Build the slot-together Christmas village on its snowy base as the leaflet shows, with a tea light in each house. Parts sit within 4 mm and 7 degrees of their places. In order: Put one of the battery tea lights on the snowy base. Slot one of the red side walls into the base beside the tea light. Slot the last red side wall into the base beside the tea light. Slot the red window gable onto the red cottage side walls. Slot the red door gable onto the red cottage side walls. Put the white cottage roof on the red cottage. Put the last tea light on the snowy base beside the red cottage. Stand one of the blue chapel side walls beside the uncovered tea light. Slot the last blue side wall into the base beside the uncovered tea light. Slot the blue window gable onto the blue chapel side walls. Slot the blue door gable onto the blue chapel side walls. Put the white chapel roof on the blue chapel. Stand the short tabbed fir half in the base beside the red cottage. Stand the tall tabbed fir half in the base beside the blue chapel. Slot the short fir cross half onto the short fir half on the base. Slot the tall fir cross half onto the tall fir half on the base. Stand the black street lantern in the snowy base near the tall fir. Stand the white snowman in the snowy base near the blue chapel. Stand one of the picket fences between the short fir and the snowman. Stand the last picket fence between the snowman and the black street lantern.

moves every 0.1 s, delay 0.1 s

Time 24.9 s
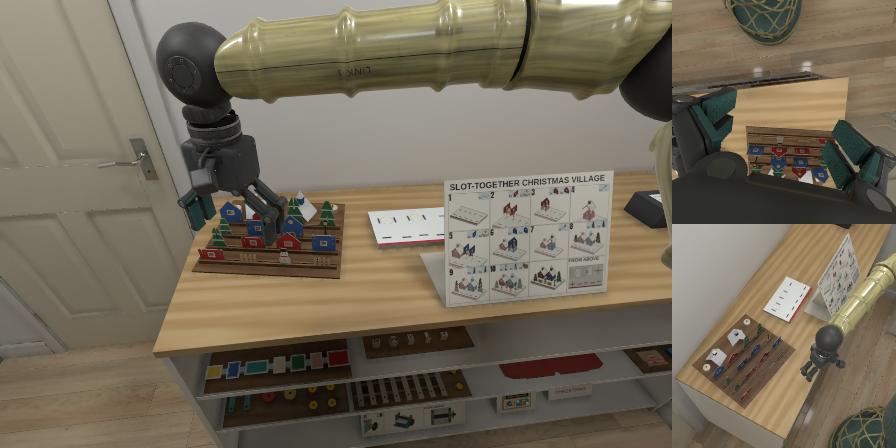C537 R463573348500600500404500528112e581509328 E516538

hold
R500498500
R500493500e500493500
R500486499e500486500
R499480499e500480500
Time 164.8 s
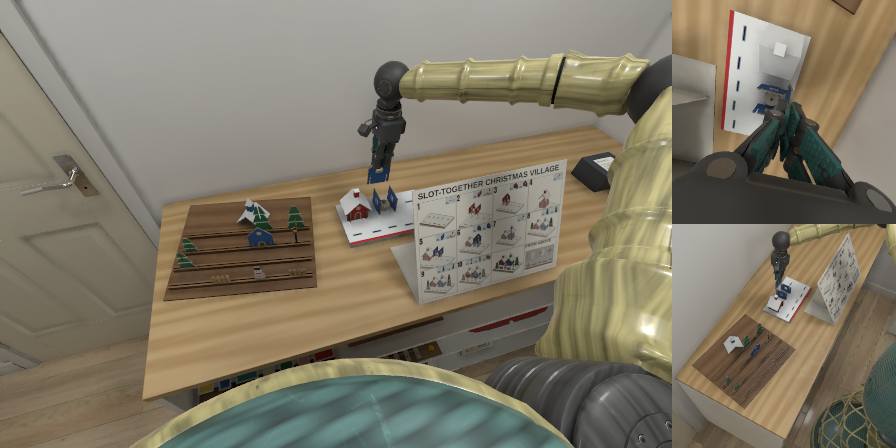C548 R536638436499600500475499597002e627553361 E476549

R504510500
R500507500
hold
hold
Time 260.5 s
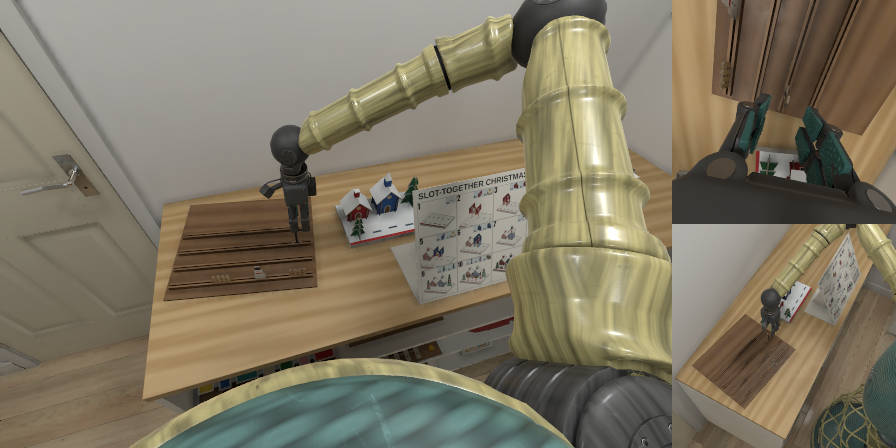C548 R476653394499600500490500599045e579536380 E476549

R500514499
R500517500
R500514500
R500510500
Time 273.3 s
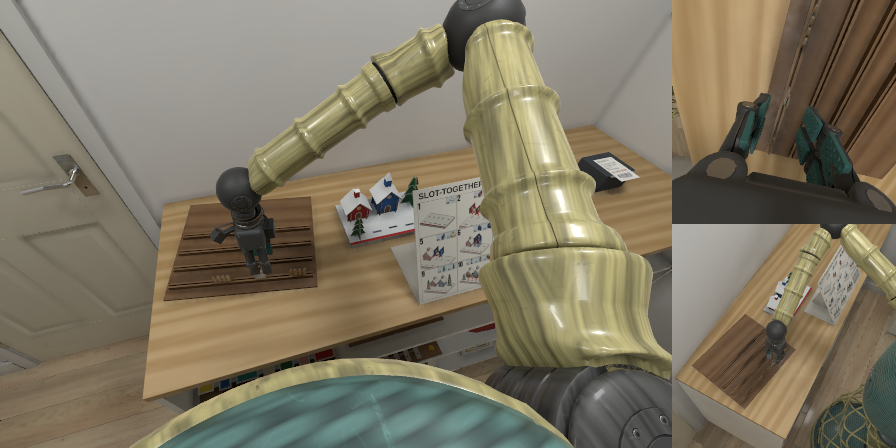C548 R454657364500600500490500599045e555538384 E476549

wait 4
R500510500500500500472
R500520500
R500523500
R499521500
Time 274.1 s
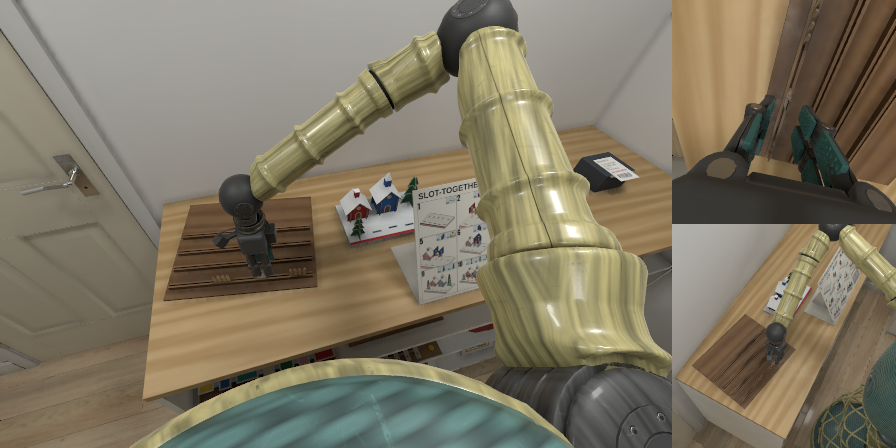C548 R454665364500600500490500599017e553542385 E476549

R500517499
R500512499
hold
R500502500
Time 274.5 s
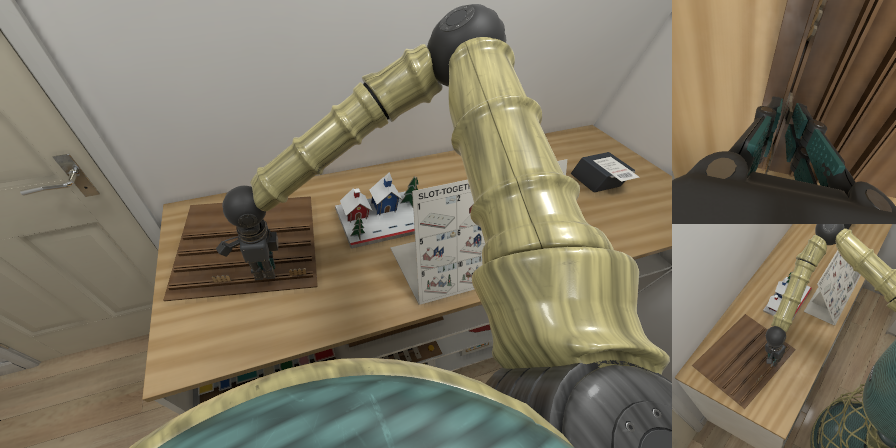C548 R454669364500600500490500599017e551545386 E476549

hold
R500500499500500500483
hold
hold
hold
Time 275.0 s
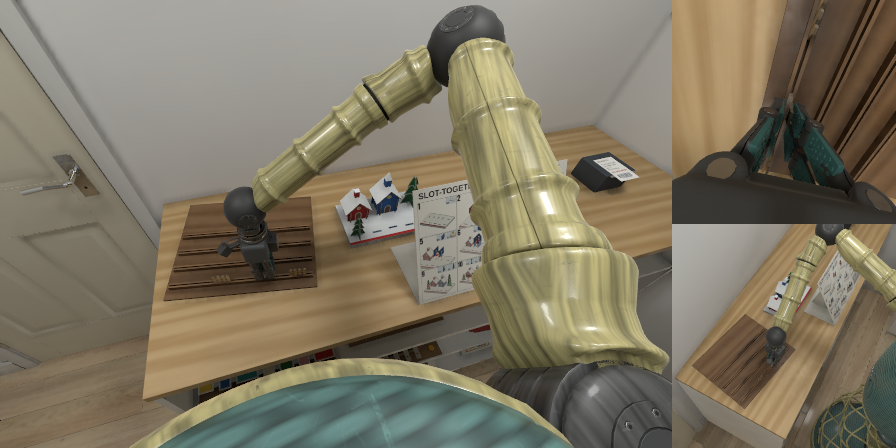C548 R454669364500600500490500599002e551545386 E476549

hold
hold
R500496500
R500491500
R500485500
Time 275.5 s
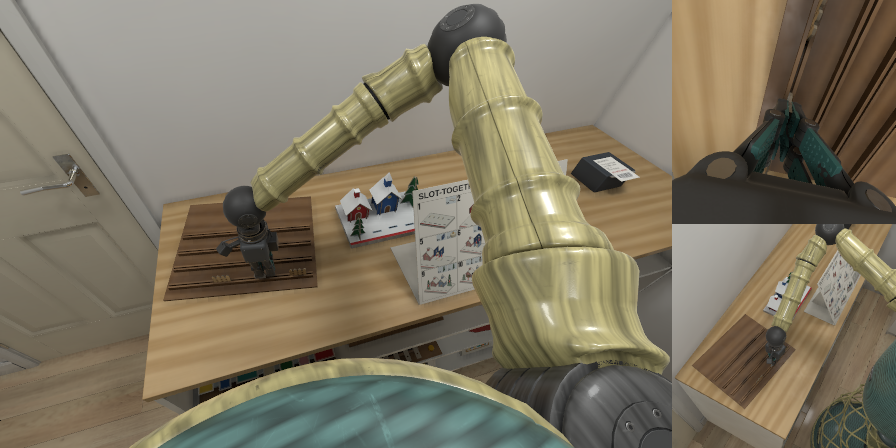C548 R454667364500600500490500599002e552544386 E476549

R500479500
R499477500
R500479500
R500486500
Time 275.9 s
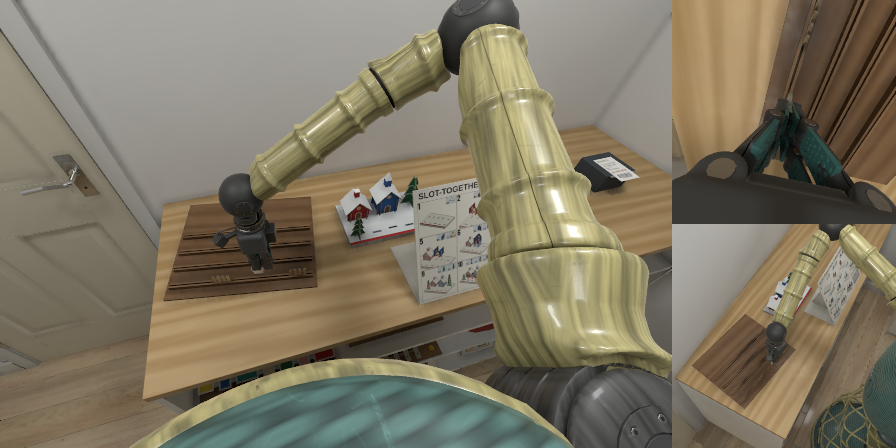C548 R454658364499600500489500599002e554538385 E476549

R499493500
hold
hold
hold
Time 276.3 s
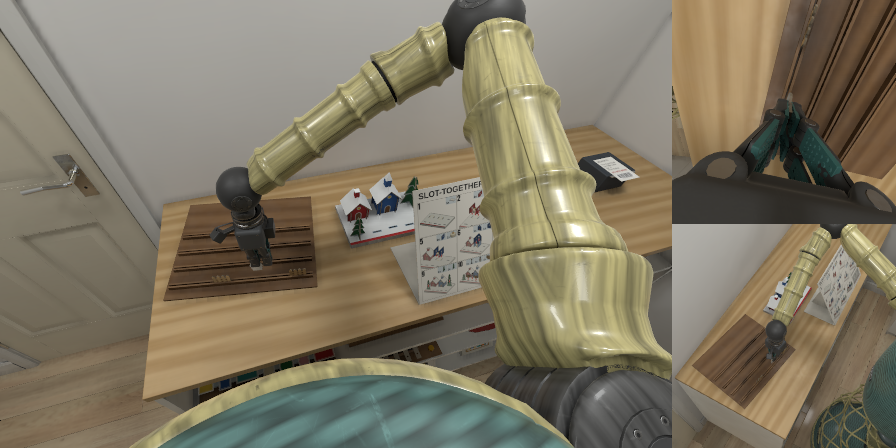C548 R454657364500600500490500599002e555537384 E476549

R507494503499499500500
R516488507498498500500e524499498
R528485514497497500500e538499496
R538487519497498499500e545498493
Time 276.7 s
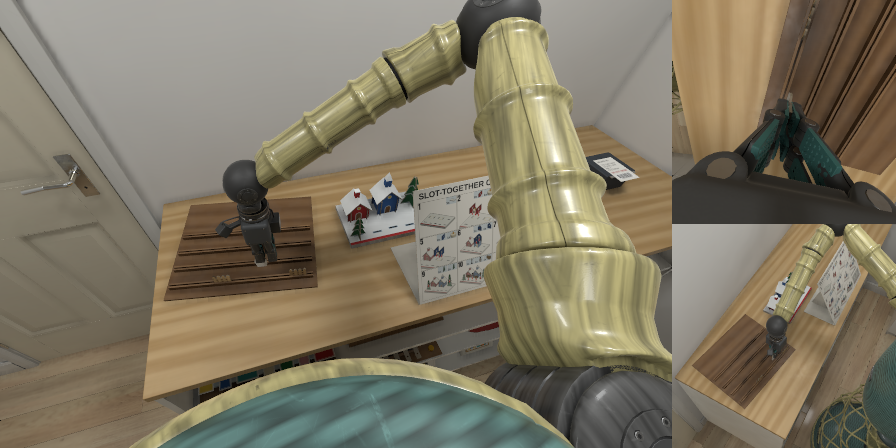C548 R461653367500600497487503599002e564537383 E476549

R544489522498498499500e550500491
R546491522498498499500
R546491523
R546493524499499499500
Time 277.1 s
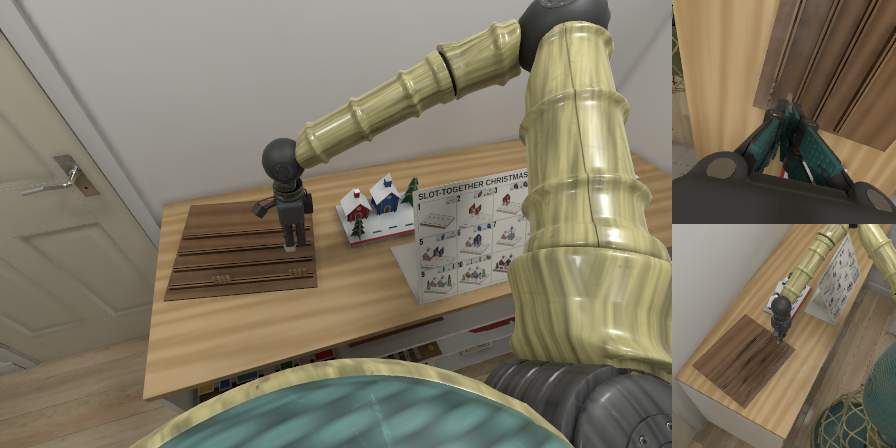C548 R480649377500600494485506599002e587537378 E476549

R546493524499498499500
R546493524499498499500
R546494523498499498500
R546494523498499498500e542509481
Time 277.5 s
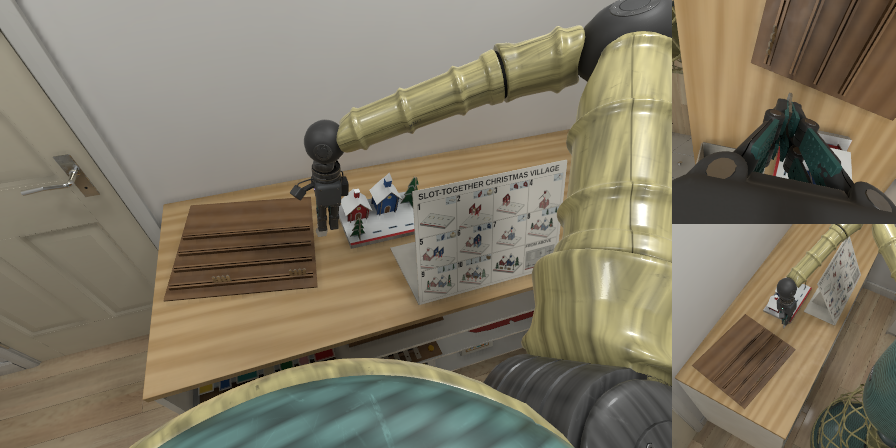C548 R500646387500600492482508598002e607539371 E476549

R547495524498498499500
R547497524499498499500
R547498524499498499500
R546500523498498499500
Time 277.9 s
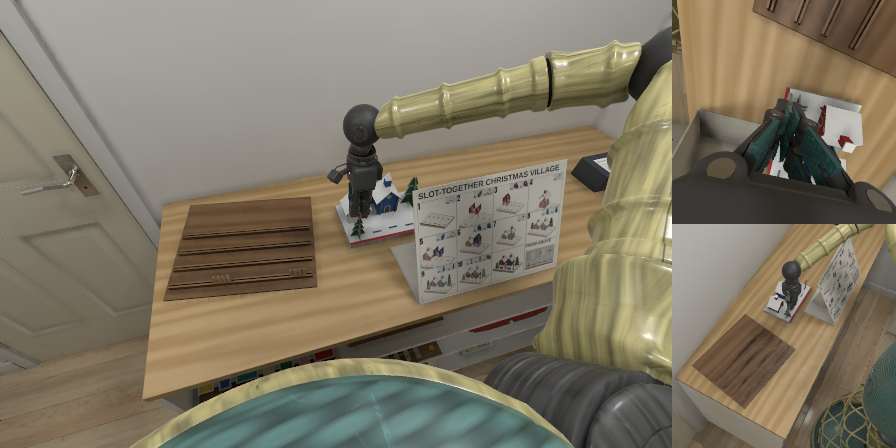C548 R521644397501599489479510597002e623544362 E476549

R545506523498498498500
R544511523498498498500
R540518521498497499500
R535525518497497499500
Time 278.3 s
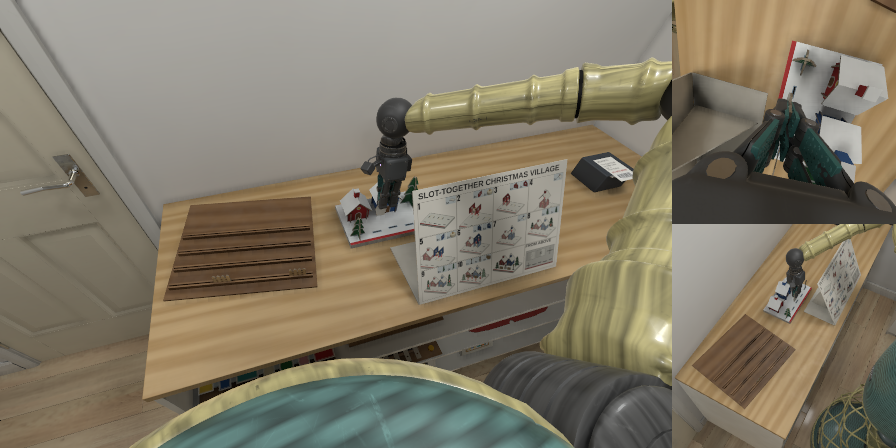C548 R540649407502599485476515596002e633549356 E476549

R524528512498497499500
R514528507498498499500e498511504
R506522503e496508505
R501516500500499500500e498506503
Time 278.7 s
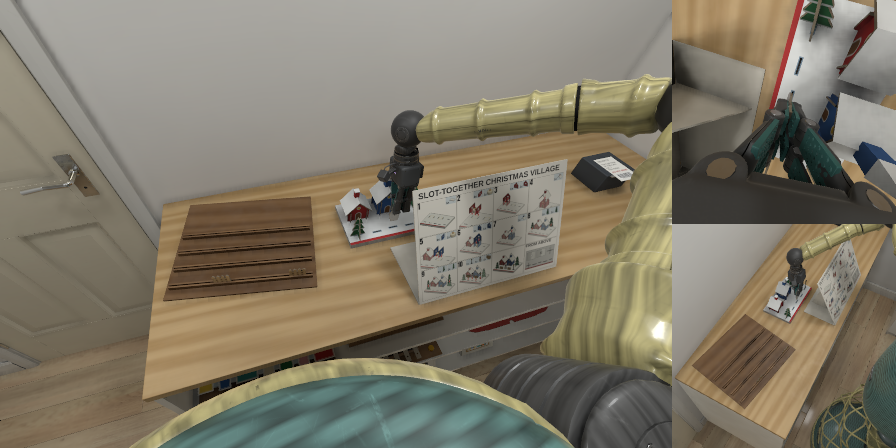C548 R547661411503598482474518595002e633553356 E476549

R499510499500499500500
R500507499
R499503500
hold
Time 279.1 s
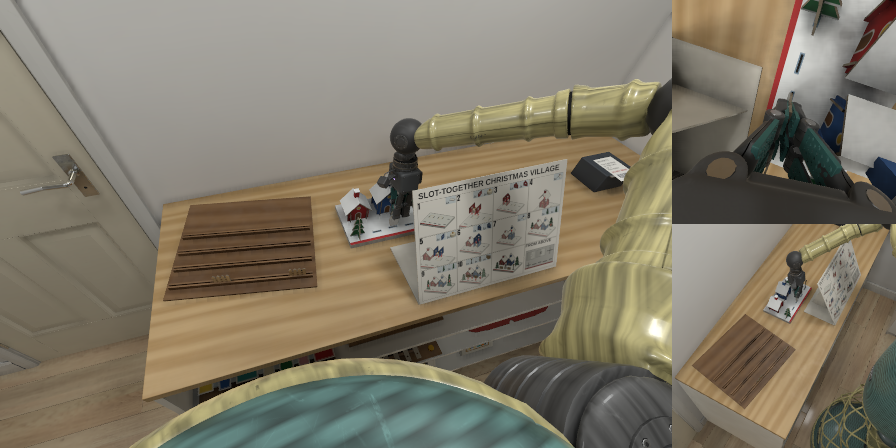C548 R547664411504598482473519594002e632554358 E476549

hold
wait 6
R500504500
R499507499501501499500
R499507499
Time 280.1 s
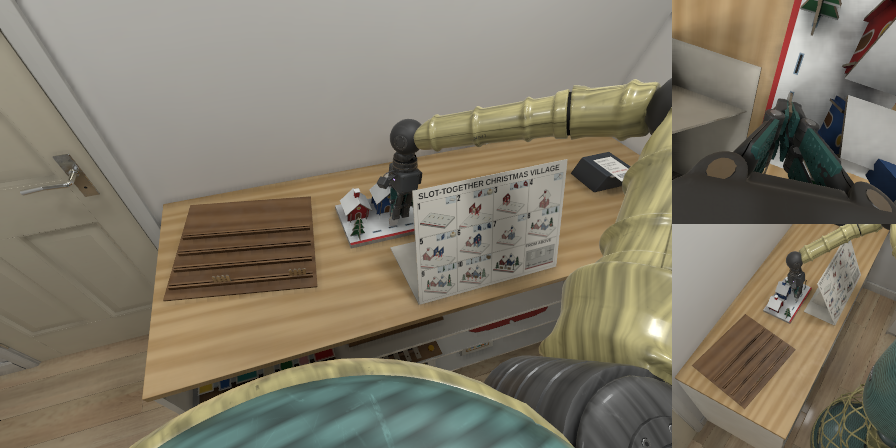C548 R547665411504598482473518595002e631555358 E476549

R499504500
R499502501
R499502502500500500500
R498502503
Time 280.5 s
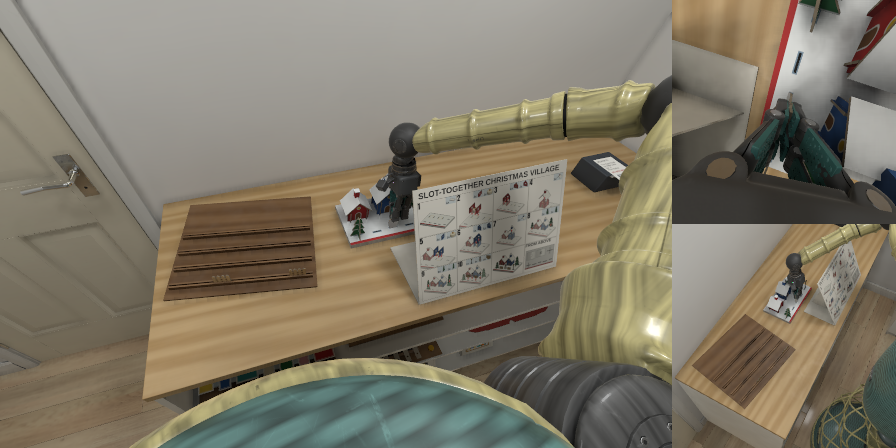C548 R547667411504598482474518595002e630555359 E476549

R498502503
R499502501503500501500
R500502499506500502500
R501502498508500502500
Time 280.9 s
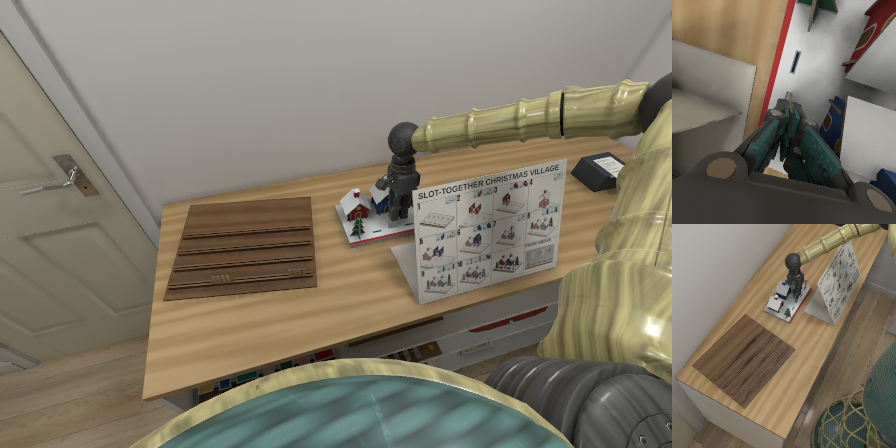C548 R547667412503599484473516595002e632555358 E476549

R501503497508501502500
R500504496507501502500
R500503496506500502500
R500502497505500502500
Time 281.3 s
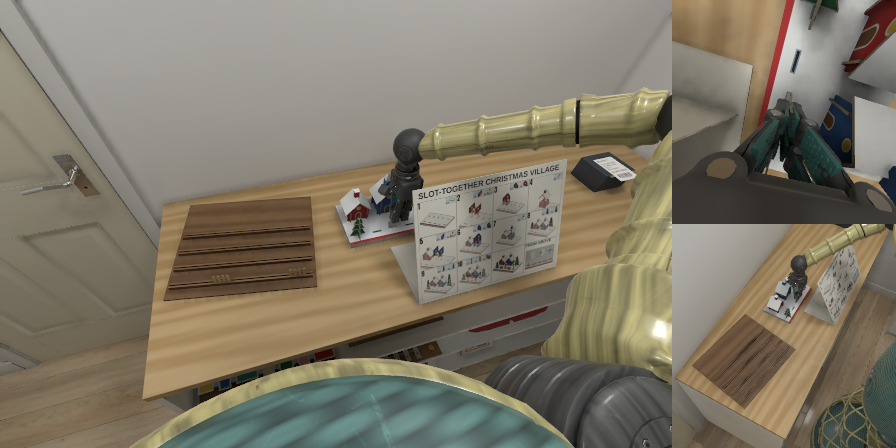C548 R547668410501600495474505596002e637556354 E476549

R499504497504500501500
hold
hold
hold
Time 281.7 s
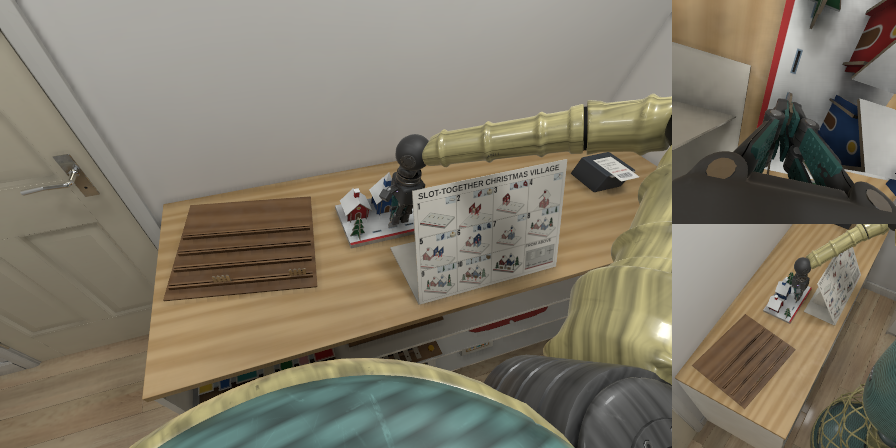C548 R548669410500600500474500596002e638557353 E476549

R499502499500500500514
R499502499500500500506
R499501499
hold
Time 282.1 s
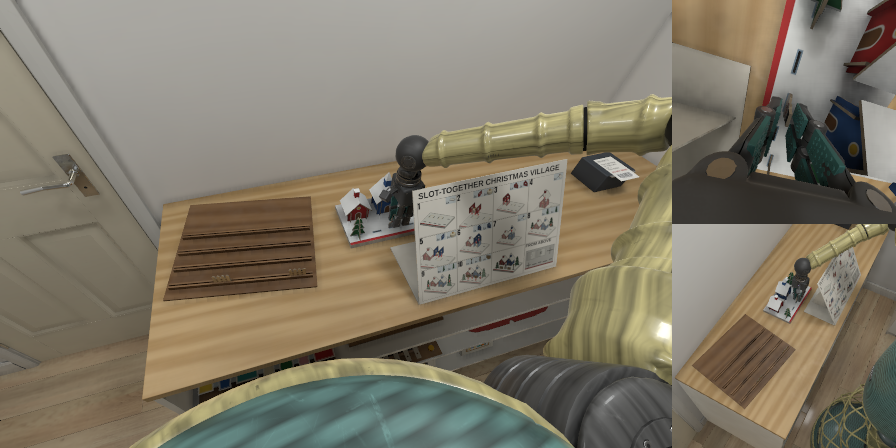C548 R548669409500600500474500596013e638557353 E476549

hold
hold
hold
hold
R500488499
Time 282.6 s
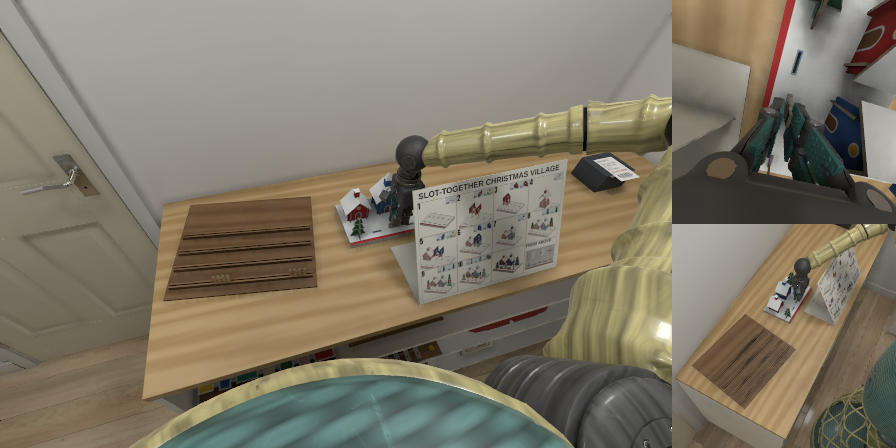C548 R548669409500600499474500596012e638557353 E476549

R499476499
R494465498500501500500
R487460495500502500500
R473466489500502500500
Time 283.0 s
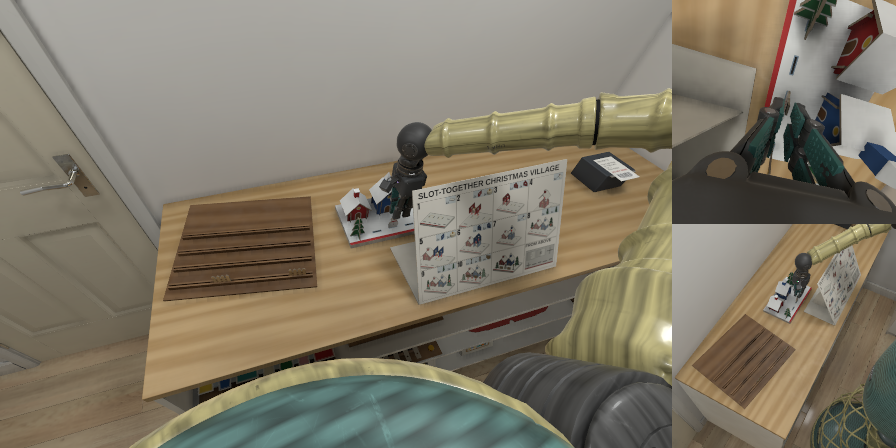C548 R545656408499600500475500597012e640554350 E476549

R459476484500503500500
R451485481e472485522
R449492480499502500533e467487525
R450497480499502500500e463486526
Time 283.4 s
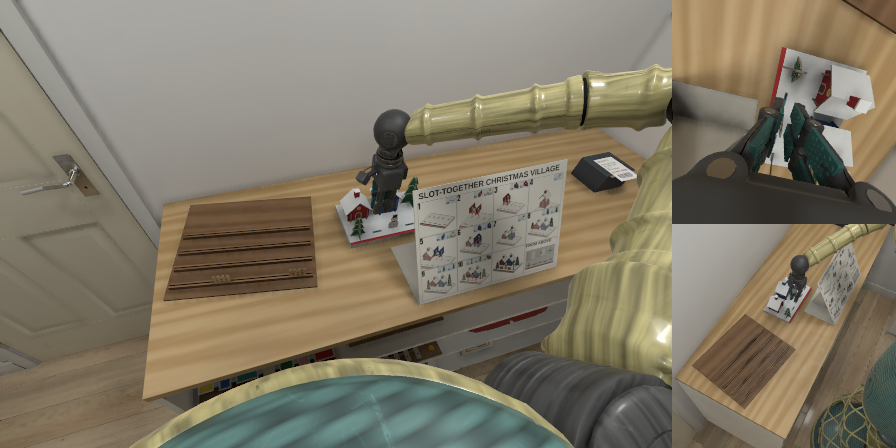C548 R526648401499600500478500598013e630547358 E476549

R450499480e460488526
R449501479500501500500
R448503479500501501500
R449504479500501501500
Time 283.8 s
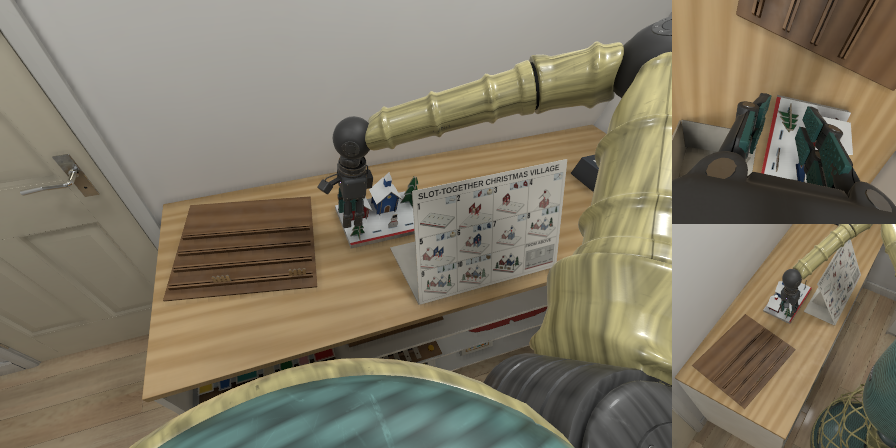C548 R501649391500600500481500598045e611542369 E476549

R450505479500502501500
R450505479
R449505480500501501500e451498518
R449505480500501501500e450502517
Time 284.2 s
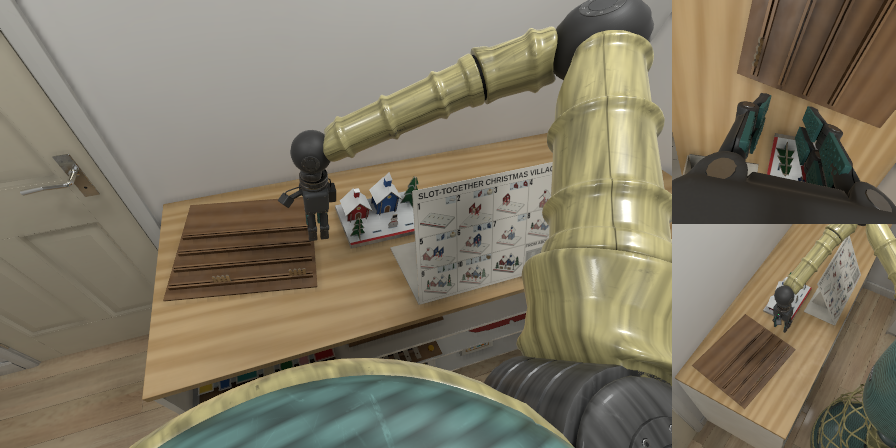C548 R480651382500600500483500599045e589539378 E476549

R450507480
R450506480500501501500
R449506480
R449506480500501501500
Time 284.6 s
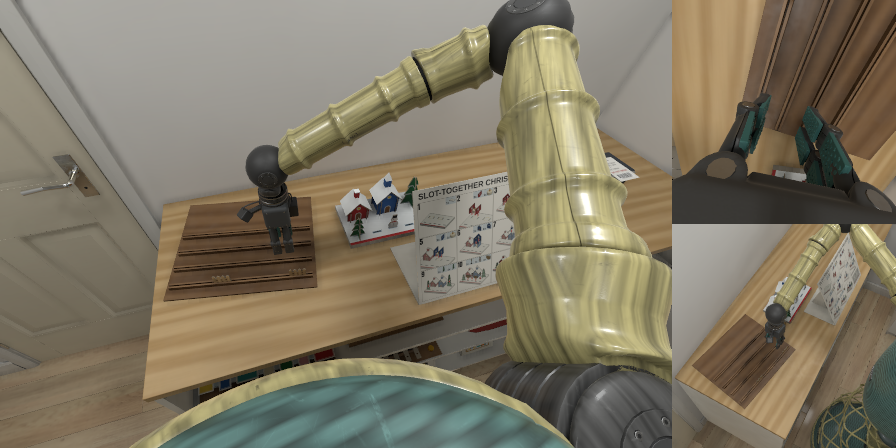C548 R461654375500600500484500599045e566539384 E476549

R450507480500502500500
R451508480
R453508481500501501500e453510502
R458508482500502501500
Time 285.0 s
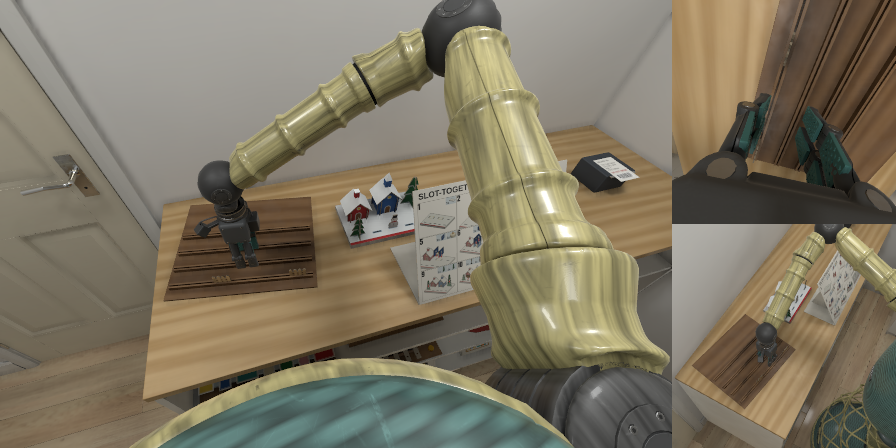C548 R440657366500600499486501599045e543542385 E476549

R465508486
R475509490501502501500
R483509493500502501500
R492507497
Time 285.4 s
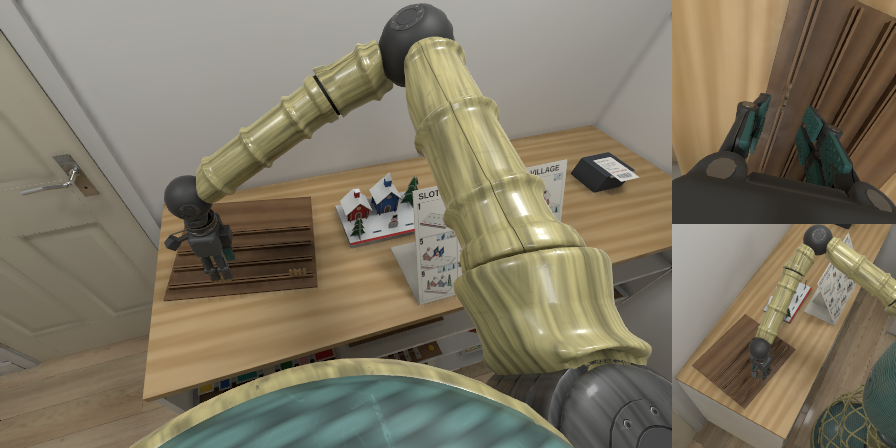C548 R428661362500600500489500599045e530545385 E476549

R498507499
hold
hold
R500500500
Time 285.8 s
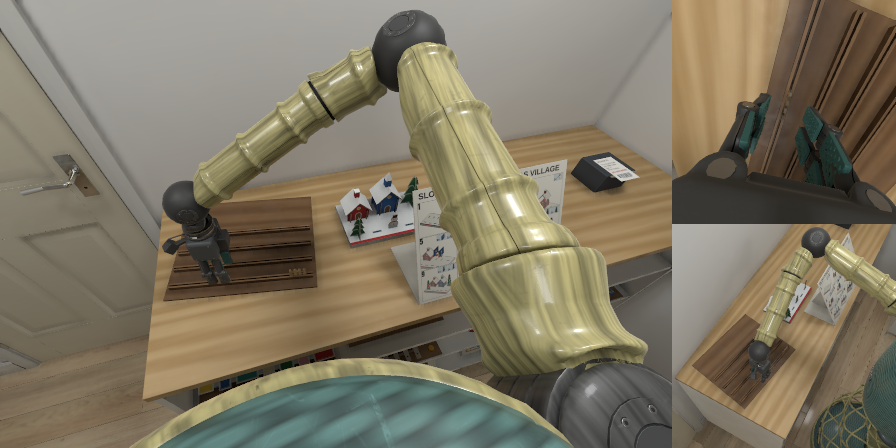C548 R427663361499600499489501599045e529546385 E476549

hold
hold
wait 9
R500507500501500500472
R500515500
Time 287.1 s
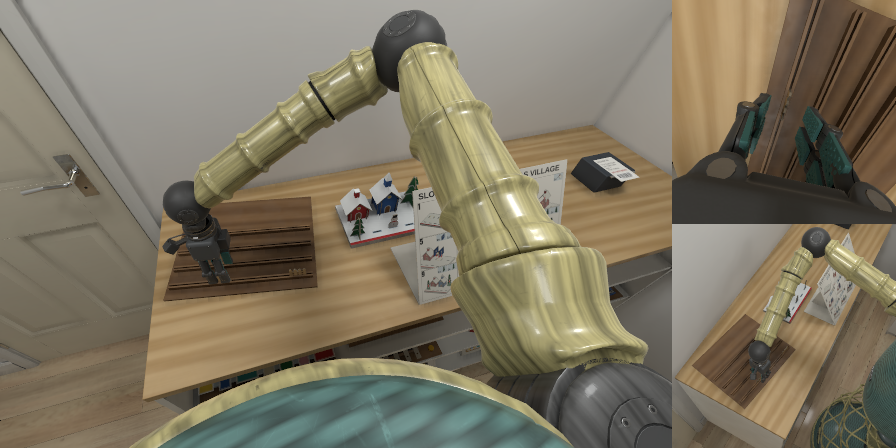C548 R427665361499600500489500599040e529547385 E476549

R500517499
R500514500
R500511500
R500508499
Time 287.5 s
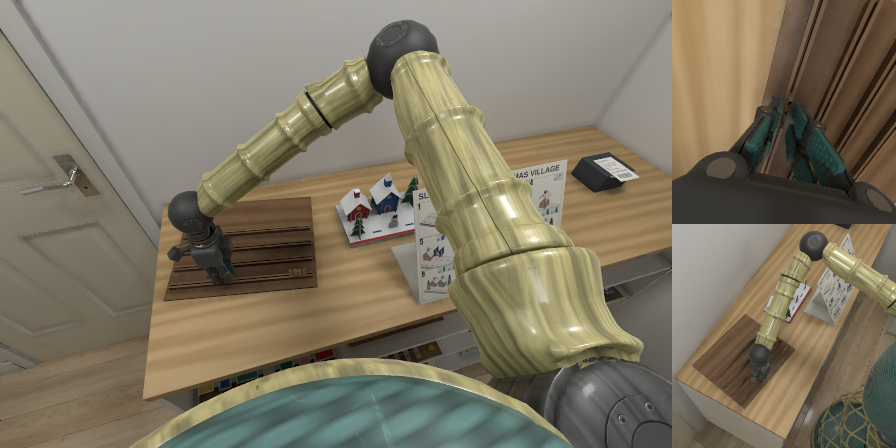C548 R427671361499600500489500599017e527550385 E476549

R500504499
R500501500
hold
R500500500500500500483
hold
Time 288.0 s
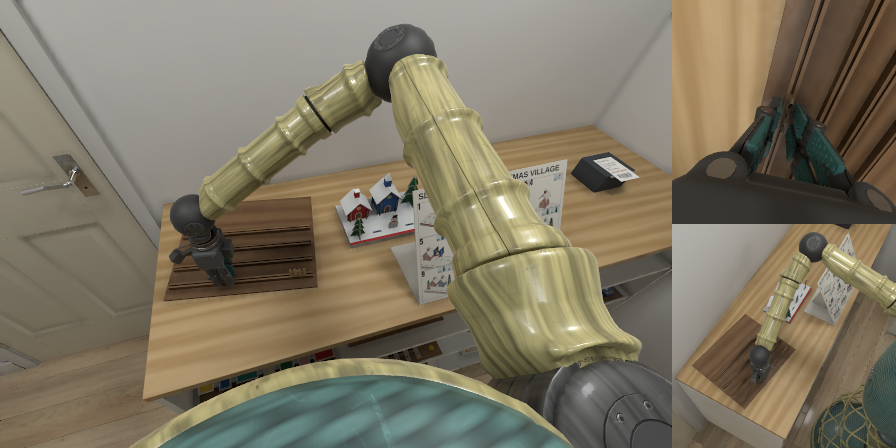C548 R427672361499600500489500599017e526551385 E476549

hold
hold
R500496500
R500489500
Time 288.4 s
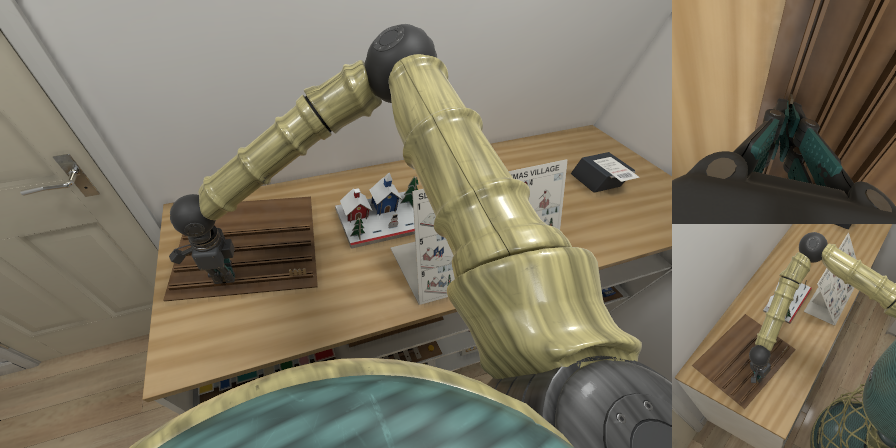C548 R427672361499600500489500599003e527551385 E476549

R500482499
R500479499
R500483500
hold
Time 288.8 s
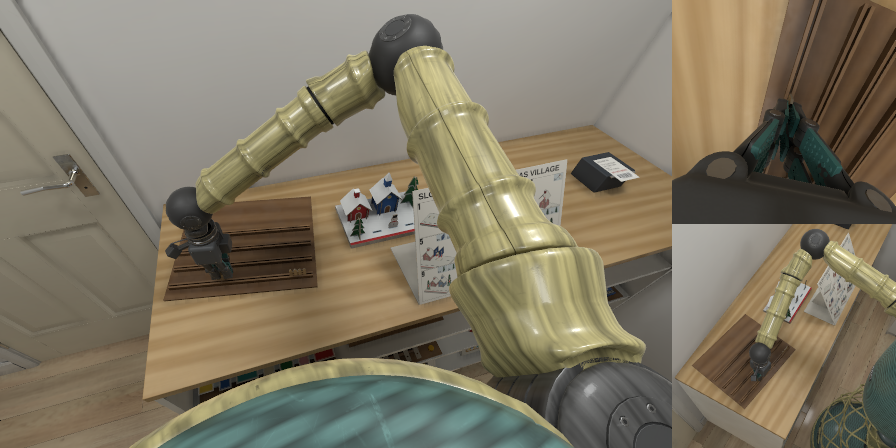C548 R427664361499600500489500599003e529546385 E476549

R500499500
hold
hold
R507493502498499499500
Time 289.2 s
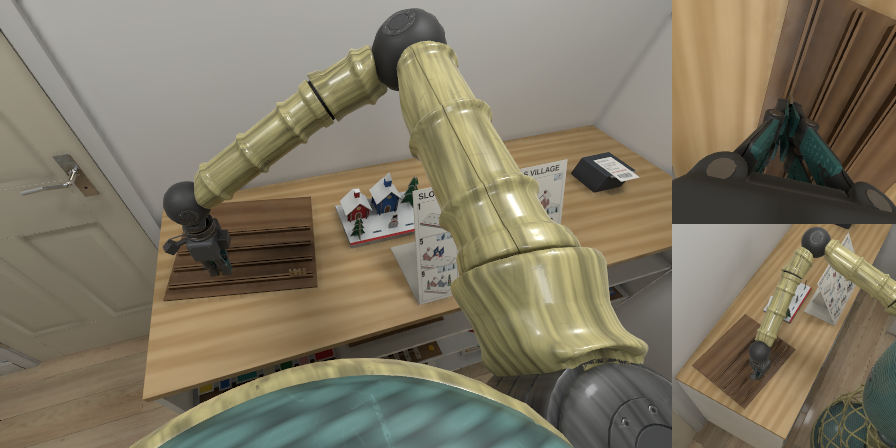C548 R427663361499600500489500599003e529546385 E476549

R516486506496498499500
R529482513496498499500
R540483518496498499500
R546483520497498499500e554496501
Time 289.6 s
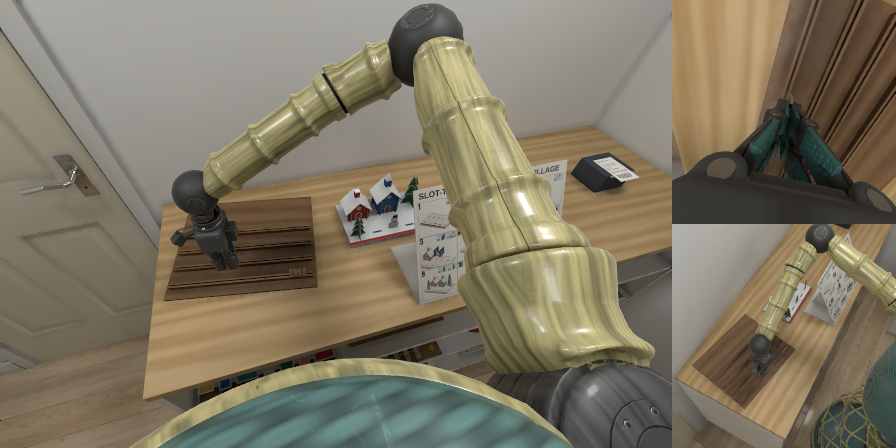C548 R437657365500600496487504599003e543543386 E476549

R548485520497499499500
R548486521497499499500
R548487521
R548487521498499498500
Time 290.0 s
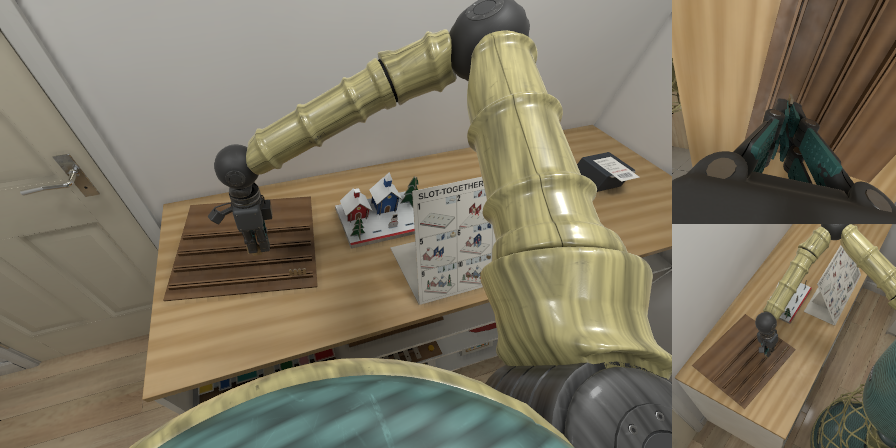C548 R460650375501600491485509598003e567541384 E476549

R549488521498498498500
R549488522498498499500
R549488522497499499500
R549488522497499498500e547504485
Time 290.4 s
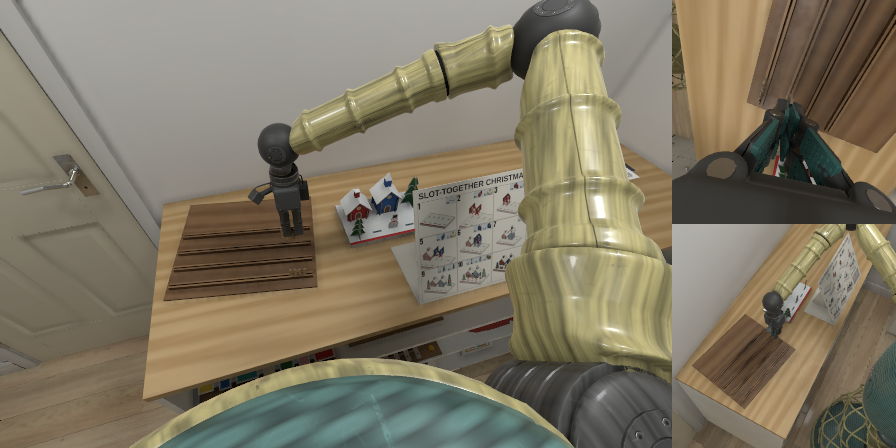C548 R478646383502599488483512598003e589540379 E476549

R548489521497498498500
R549491522497498499500
R549493522497499499500
R550498521497498498500
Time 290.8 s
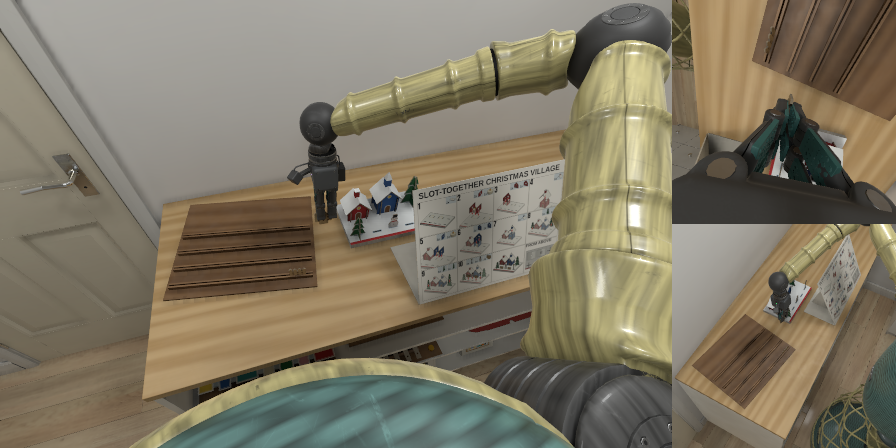C548 R502641394503599483481517597003e608543371 E476549

R549503522497498498500
R547510522496498498500
R546518520496497498500
R539528517496497499500
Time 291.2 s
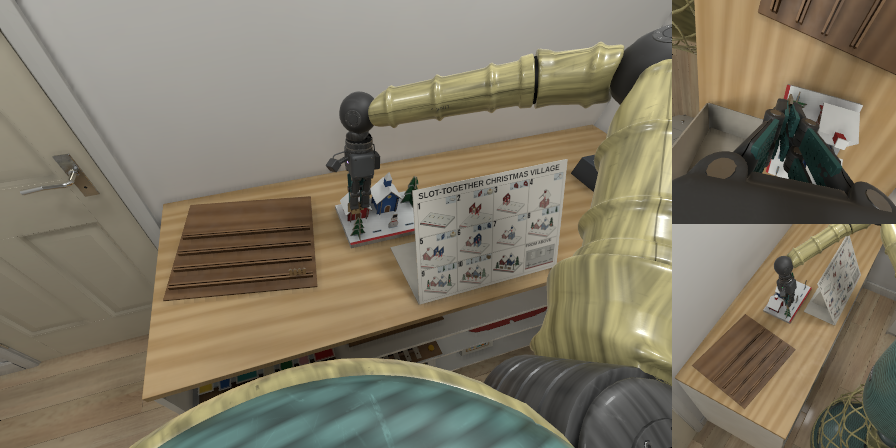C548 R521644402505597478478522595003e620548365 E476549

R530536513496498499500e508520499
R519537508496498499500
R510534504497498499500
R504526501
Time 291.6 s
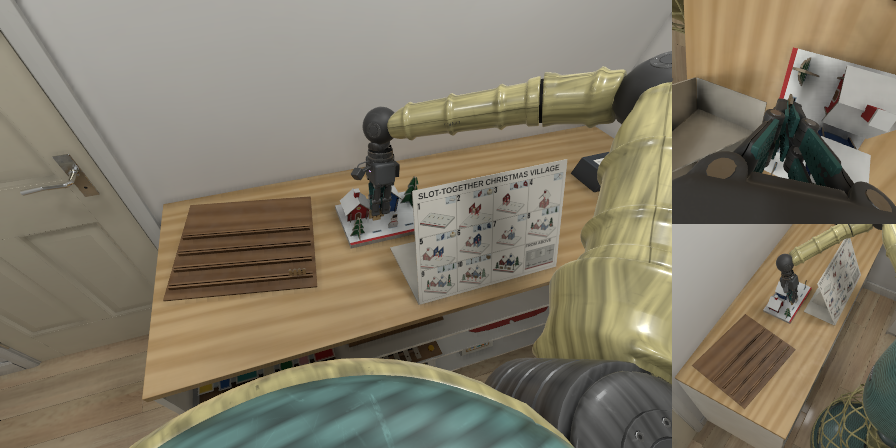C548 R532659406506596472475529592003e621555366 E476549

R500517500500499500500
R499510500500499500500
R499507499
R499504499
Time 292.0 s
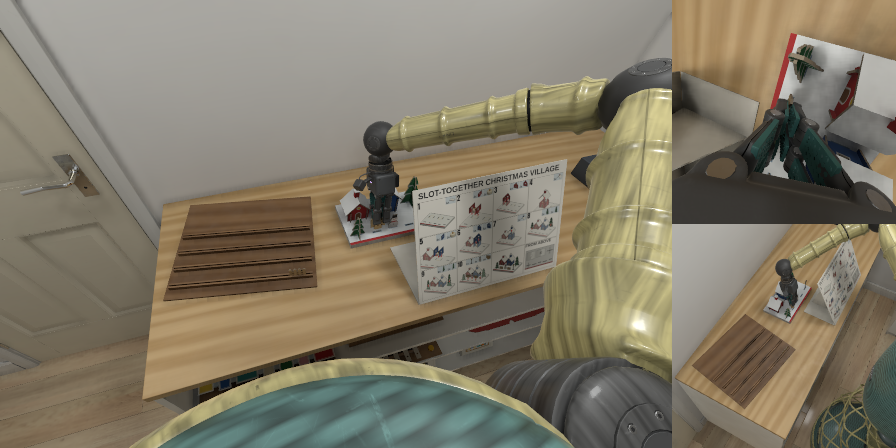C548 R533667407507595471474530592003e619557367 E476549

hold
hold
hold
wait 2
R499499500
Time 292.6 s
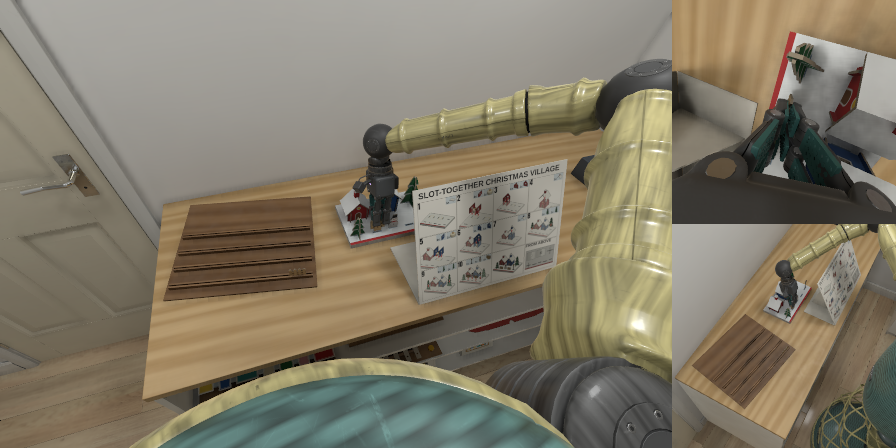C548 R533667407507595471474530592003e619557367 E476549

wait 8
R499503499
R500507499
R500507499
R500505500
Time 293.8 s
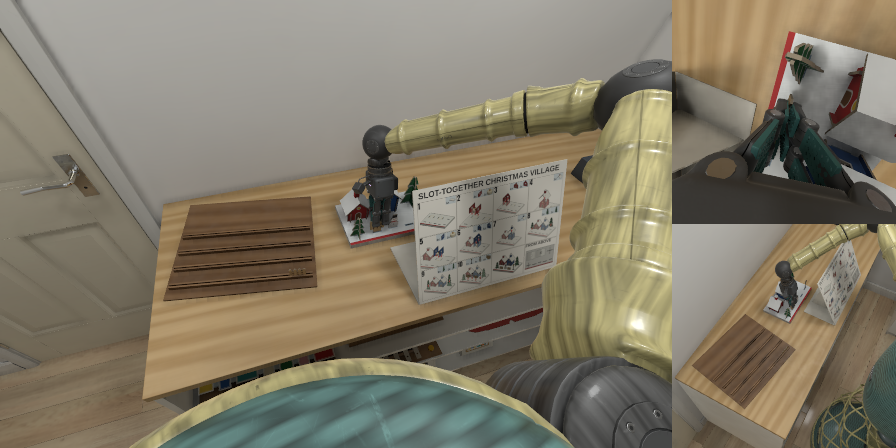C548 R533669407507595471474530592003e619558368 E476549

R499502501
R499502502
R499502503
R499502503501501500500
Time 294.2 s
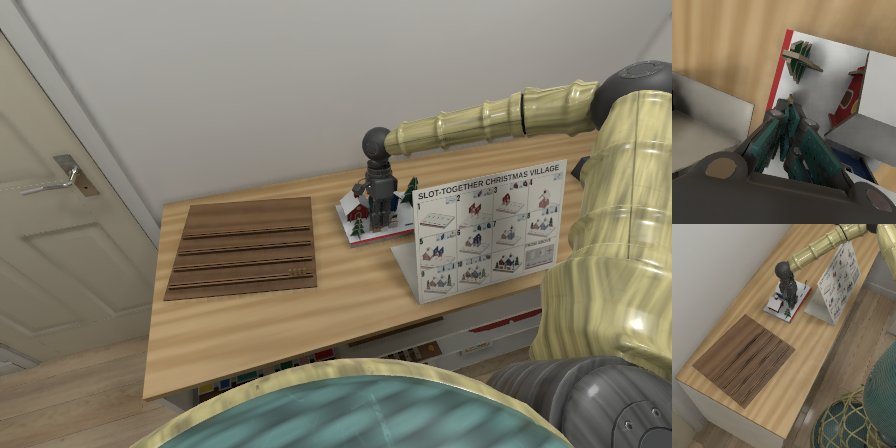C548 R533669407507595471474530592003e618558369 E476549

R499501501505501501500
R500501499509500502500
R501502498512500503500
R501503496513500504500
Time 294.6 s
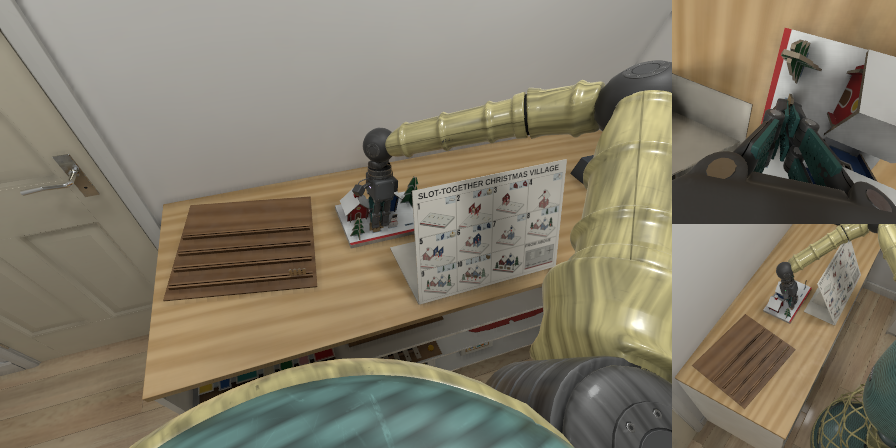C548 R533669407506597478474522594003e622557366 E476549

R501503496512500504500
R500503496510500504500
R500504497508500503500
R500505497506500502500
